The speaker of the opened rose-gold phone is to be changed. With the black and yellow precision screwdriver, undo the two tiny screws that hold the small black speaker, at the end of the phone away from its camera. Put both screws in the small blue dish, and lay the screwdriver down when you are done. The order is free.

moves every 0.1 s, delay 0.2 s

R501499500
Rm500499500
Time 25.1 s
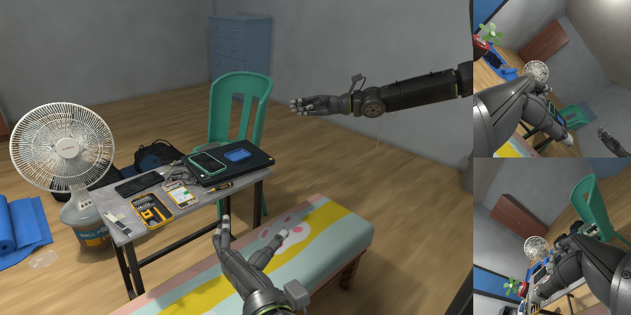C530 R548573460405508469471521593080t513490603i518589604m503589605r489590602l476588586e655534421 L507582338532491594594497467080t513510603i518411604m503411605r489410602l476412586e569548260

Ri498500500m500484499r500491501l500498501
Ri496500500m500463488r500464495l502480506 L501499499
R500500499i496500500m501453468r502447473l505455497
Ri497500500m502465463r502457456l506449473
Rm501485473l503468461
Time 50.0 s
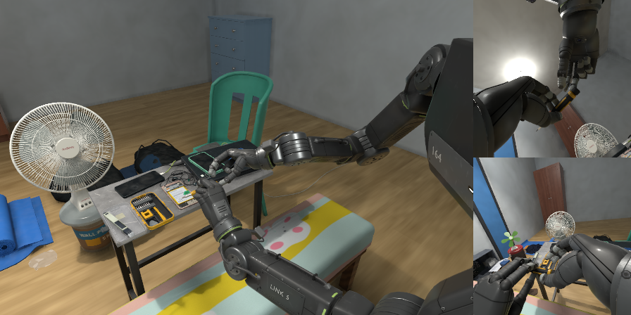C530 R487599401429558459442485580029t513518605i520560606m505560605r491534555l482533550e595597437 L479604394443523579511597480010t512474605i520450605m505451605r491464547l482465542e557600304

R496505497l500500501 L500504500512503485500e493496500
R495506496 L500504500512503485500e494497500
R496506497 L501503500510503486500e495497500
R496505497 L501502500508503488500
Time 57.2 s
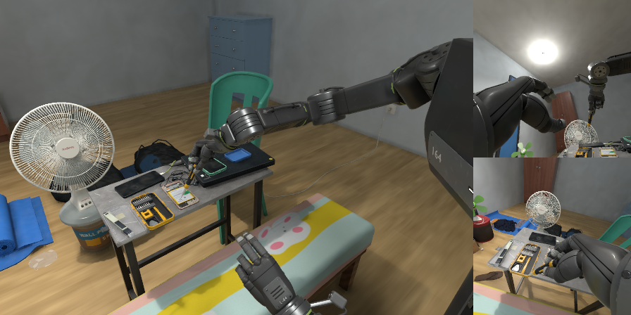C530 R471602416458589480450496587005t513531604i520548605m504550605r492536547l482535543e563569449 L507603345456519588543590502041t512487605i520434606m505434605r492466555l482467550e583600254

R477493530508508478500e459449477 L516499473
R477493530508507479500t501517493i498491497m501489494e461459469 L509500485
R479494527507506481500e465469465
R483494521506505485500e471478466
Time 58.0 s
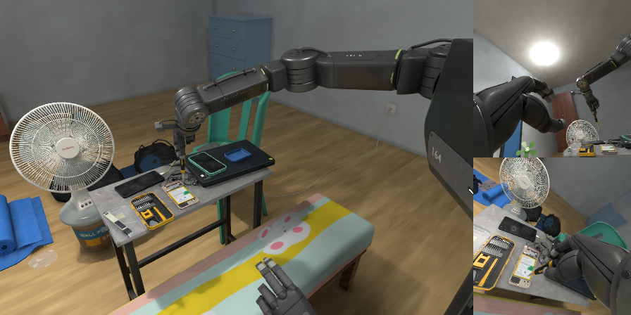C530 R458601433498600498463501593006t513530604i520547605m506550605r492536547l482535543e540541436 L515603332456518588543590502041t512487605i520434606m505434605r492466555l482467550e590593243

Rt500512496i499495498m499491496
hold
R501500499i499496498 L501500500
R501504500e499506499 L501504500e499505500
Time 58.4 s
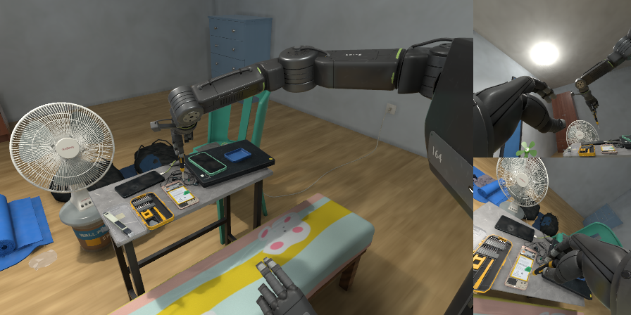C530 R458600434500600500464500593006t513530604i520547605m506550605r492536546l481535543e538540433 L515603332456518588543590502041t512487605i520434606m505434605r492466555l482467550e590593243

R501512500e499514499 L501512500e499513500
R501522500e499523498 L501522500e499521500
R501529500e499528498 L501529500e499526502
R501530500e499529498 L501530500e499527502
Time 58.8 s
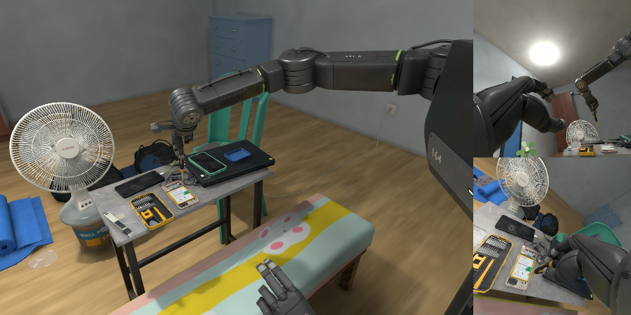C530 R458602434500600500464500593006t513530604i520547604m505550605r492536546l481535542e538542433 L515605332456518588543590502041t512487605i520434606m505434605r492466555l482467550e590595243

R501528500e499528498 L501528500e499527501
R501526500e499527499 L501526500e499527500
R501522500e500525500 L501522500e500527499
R501514500e500519500 L500515500e500521499
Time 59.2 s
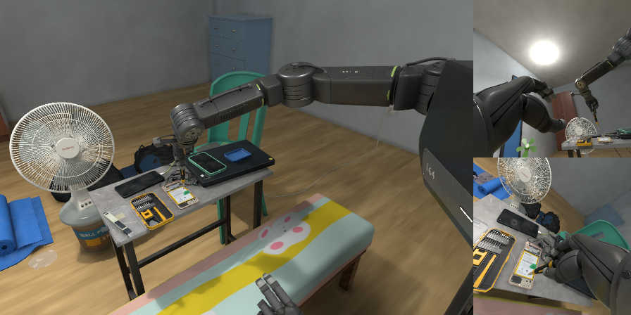C530 R458611434500600500464500593006t513530604i520547604m505550605r492536546l481535542e538551433 L515613332456518588543590502041t512487605i520434606m505434605r492466555l482467550e590603243

hold
hold
hold
hold
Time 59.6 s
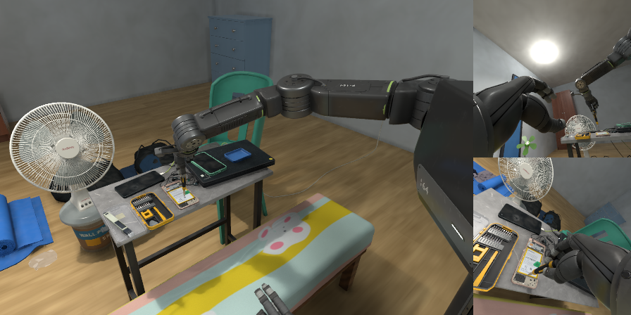C530 R458618434500600500464500593006t513530604i520547604m505550605r492536546l481535542e538557433 L515620332456518588543590502041t512487605i520434606m505434605r492466555l482467550e590611243

L501500500
hold
hold
R500505499501500498500
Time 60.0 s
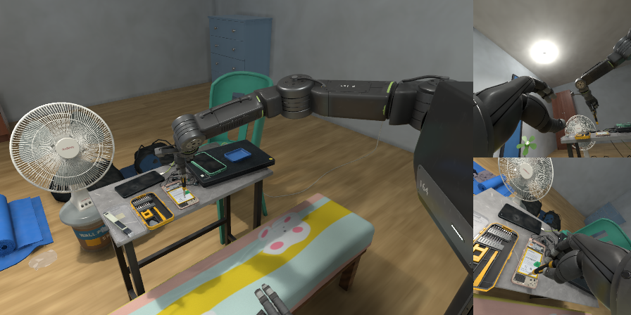C530 R458618434500600500464500593006t513530604i520547604m505550605r492536546l481535542e538558433 L515620332456518588543590502041t512487605i520434606m505434605r492466555l482467550e590611243

R500509498503500496500
R500509498
Re494501491
hold
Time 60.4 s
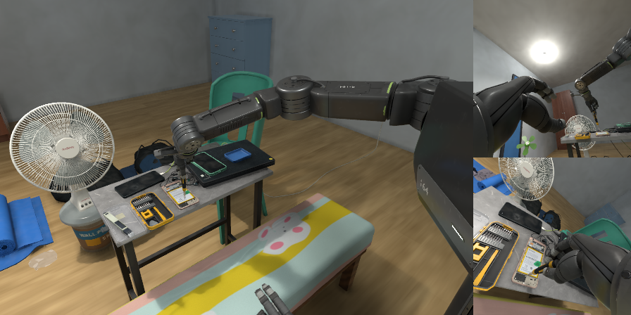C530 R458619434502600501464500593006t513530604i520547604m505550605r492536546l481535542e537558432 L515620332456518588543590502041t512487605i520434606m505434605r492466555l482467550e590611243

hold
hold
hold
hold
